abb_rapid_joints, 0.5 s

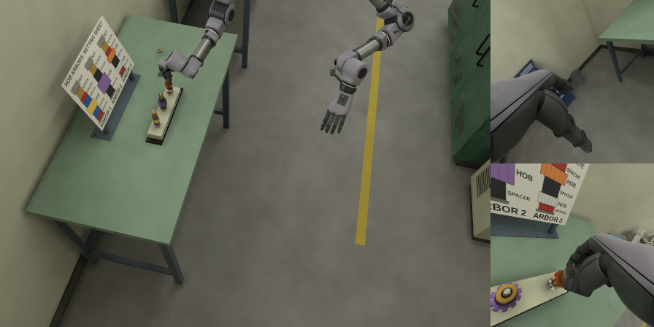R joints 21 -3 60 -36 -99 120, 464 -344 160, 1 0 -100, -47 -89 0, 22, tips 15 28 124, 22 65 126, 5 65 125, -12 42 56, -28 40 51. L joints -24 56 122 30 -53 33, 408 432 305, 0 0 -100, -100 0 0, 96, tips 15 12 123, 26 -105 124, 5 -106 125, -16 -106 122, -40 -102 103. Torso joints 738. Base. Camera 1473 571 1677, -45 -21 -87, -48 88 3
T_ROB_R: MoveAbsJ [20.8,-3.5,60.1,-35.5,-99.2,119.7], vmax, fine, tool0;
T_ROB_R: g_MoveTo 22.3;
T_ROB_R: Set_thumb [14.9,27.8,124.4];
T_ROB_R: Set_index [22.1,65.0,125.7];
T_ROB_R: Set_middle [5.0,65.1,124.8];
T_ROB_R: Set_ring [-11.7,42.2,55.7];
T_ROB_R: Set_little [-27.7,40.0,51.4];
T_ROB_L: MoveAbsJ [-23.6,55.5,121.7,30.1,-53.5,32.7], vmax, fine, tool0;
T_ROB_L: g_MoveTo 96.0;
T_ROB_L: Set_thumb [15.0,12.0,123.1];
T_ROB_L: Set_index [25.9,-105.4,124.4];
T_ROB_L: Set_middle [5.0,-106.2,125.3];
T_ROB_L: Set_ring [-16.1,-106.3,121.7];
T_ROB_L: Set_little [-39.7,-102.0,103.2];
Set_torso [738.2];
Set_base [0.0,0.0,0.0];

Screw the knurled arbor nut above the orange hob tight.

T_ROB_R: MoveAbsJ [22.5,-3.2,57.9,-33.8,-101.3,123.2], vmax, fine, tool0;
T_ROB_R: g_MoveTo 36.5;
T_ROB_R: Set_thumb [14.6,20.4,124.5];
T_ROB_R: Set_index [23.3,73.1,125.8];
T_ROB_R: Set_middle [5.0,73.2,125.0];
T_ROB_R: Set_ring [-11.7,41.2,59.3];
T_ROB_R: Set_little [-27.6,39.1,54.2];
T_ROB_L: MoveAbsJ [-23.6,55.6,121.7,30.2,-53.5,32.7], vmax, fine, tool0;
